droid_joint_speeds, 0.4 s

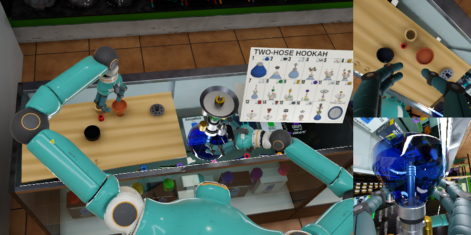R joints 62 56 -52 117 102 -35 -118, 409 31 85, 9 90 -42, -100 9 -2, 92, tips 0 -55 145, 12 61 147, -12 48 146. L joints 126 93 -114 101 -67 86 -8, 411 404 137, 1 0 -100, 83 -55 1, 37, tips 0 28 145, 12 -27 146, -12 -27 147. Torso joints 486. Base. Camera -257 95 1190, 54 6 -84, 22 -97 7

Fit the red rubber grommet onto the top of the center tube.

[0.00, 0.00, 0.00, 0.00, 0.00, 0.00, -0.01, 0.39, 0.000, 0.000, 0.000, 0.000, 0.000, 0.000, 0.000, 0.000, 0.000, -0.34, 0.11, -0.12, -0.11, -0.14, -0.34, 0.32, 0.70, 0.000, 0.000, 0.000, 0.000, 0.000, 0.000, 0.000, 0.000, 0.000, 0.000, 0.000, 0.000, 0.000]
